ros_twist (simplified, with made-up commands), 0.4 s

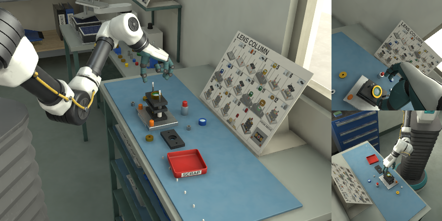R 568 -316 1042, 0 0 -100, 67 -74 0, 60, tips 15 9 124, 24 84 125, 6 84 125, -10 40 66, -22 39 59. Base. Camera -526 -709 1593, 82 27 -51, 31 -95 1

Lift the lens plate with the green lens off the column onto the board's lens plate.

twist: {linear: {x: -0.002, y: -0.002, z: -0.006}, angular: {x: 0.01, y: 0.01, z: -0.04}}
gripper: {position: 0.067}
thumb: {thumb_x: 0.000, thumb_y: -0.013, thumb_z: 0.003}
index: {index_x: -0.002, index_y: 0.017, index_z: 0.002}
middle: {middle_x: 0.000, middle_y: 0.010, middle_z: 0.003}
ring: {ring_x: 0.000, ring_y: -0.002, ring_z: 0.013}
little: {little_x: 0.002, little_y: -0.002, little_z: 0.004}
cmd_vel: {linear: {x: 0.000, y: 0.000}, angular: {z: 0.000}}
